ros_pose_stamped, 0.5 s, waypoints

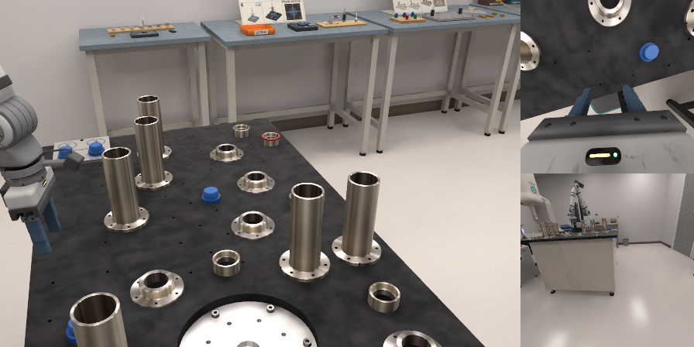R -107 -305 917, -2 -8 -100, -96 28 0, 58. Base. Camera -918 -377 1420, 81 -35 -46, -39 -92 -1
pose: {position: {x: -0.1071, y: -0.3055, z: 0.9171}, orientation: {x: 0.598, y: -0.800, z: 0.026, w: 0.033}}
gripper: {position: 0.0581}
base: {forward: 0.0000, left: 0.0000, turn_left: 0.000}

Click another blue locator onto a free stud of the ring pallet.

pose: {position: {x: -0.1070, y: -0.3055, z: 0.9171}, orientation: {x: 0.598, y: -0.800, z: 0.026, w: 0.033}}
base: {forward: -0.0467, left: 0.0000, turn_left: 0.000}
